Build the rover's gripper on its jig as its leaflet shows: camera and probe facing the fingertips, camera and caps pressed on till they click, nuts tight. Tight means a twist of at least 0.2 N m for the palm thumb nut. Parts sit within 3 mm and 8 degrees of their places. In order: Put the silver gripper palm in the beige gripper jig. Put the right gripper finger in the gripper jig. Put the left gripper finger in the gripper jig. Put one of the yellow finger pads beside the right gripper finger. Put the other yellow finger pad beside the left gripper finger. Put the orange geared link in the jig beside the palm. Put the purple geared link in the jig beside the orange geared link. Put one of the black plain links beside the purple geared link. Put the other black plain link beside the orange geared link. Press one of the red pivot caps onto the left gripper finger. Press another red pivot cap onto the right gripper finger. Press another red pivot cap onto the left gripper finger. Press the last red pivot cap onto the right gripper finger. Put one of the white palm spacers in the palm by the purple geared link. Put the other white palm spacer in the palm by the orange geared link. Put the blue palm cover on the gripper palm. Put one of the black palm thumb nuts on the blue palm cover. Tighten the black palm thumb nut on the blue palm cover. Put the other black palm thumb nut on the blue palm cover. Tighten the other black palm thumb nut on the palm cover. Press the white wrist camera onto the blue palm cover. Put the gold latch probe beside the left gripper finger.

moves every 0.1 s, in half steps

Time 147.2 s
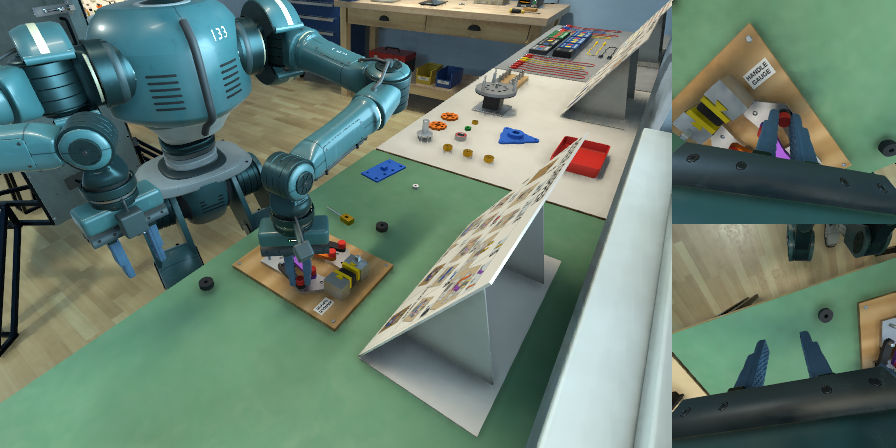C538 R419608361500600500568500574041e347548341 L480626368500600499400500497015e522560430

L500512500
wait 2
L500506500500500500515
L500502500500500500507
L500496500
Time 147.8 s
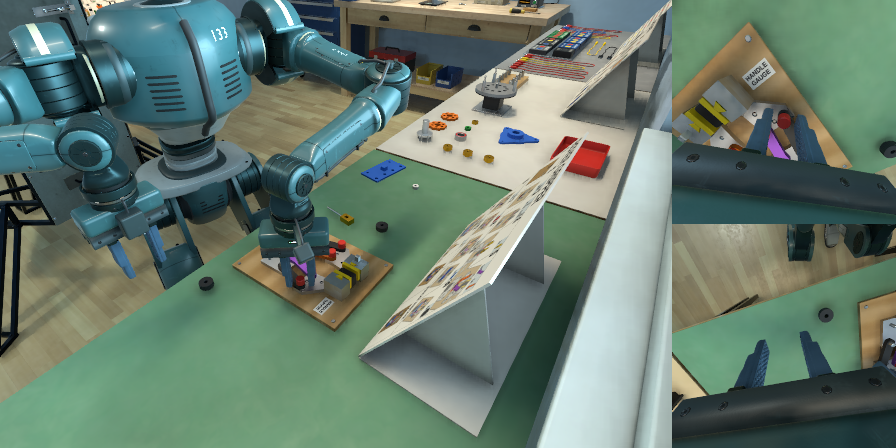C538 R419608361500600500568500574041e347548341 L479627368500600499400500497024e522561430

L500492500
L500486500
L502478500
L510474510500496500500
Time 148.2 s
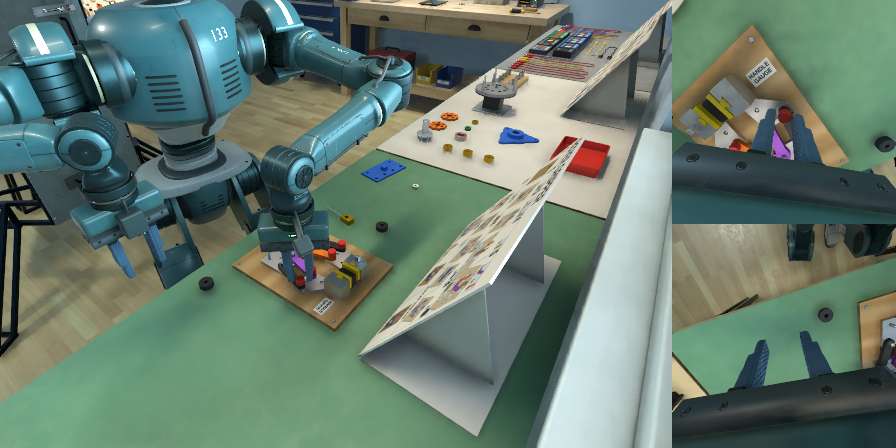C538 R419608361500600500568500574041e347548341 L480623369500600499400500497022e522559430

L519474527500494500508
L535484548500488500500
L551494566500482500500
L564500583500478500500
